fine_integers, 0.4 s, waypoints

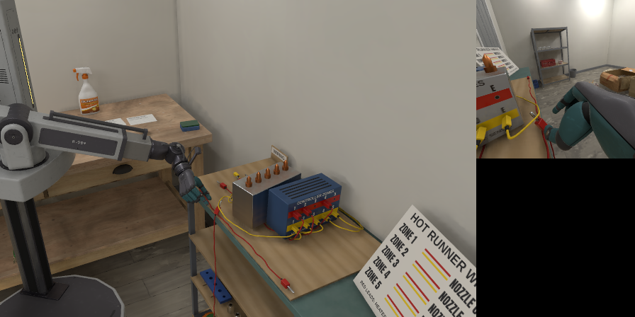R 673 125 915, 73 -8 -67, 2 -99 14, 11, tips 15 26 121, 15 68 123, 7 36 86, -8 31 78, -18 32 70. Base. Camera 1069 -1267 1884, -17 86 -48, 98 21 1
67279,12500,91548,27680,1148,12076,1102,1517,2611,12144,1517,6795,12292,659,3632,8641,-831,3087,7828,-1849,3216,7043,0,0,0

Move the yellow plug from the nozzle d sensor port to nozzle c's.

67773,12472,91065,27682,1150,12072,1279,1536,2519,12157,1512,6979,12254,677,3603,8641,-834,3073,7806,-1836,3254,7116,-7,-2,0
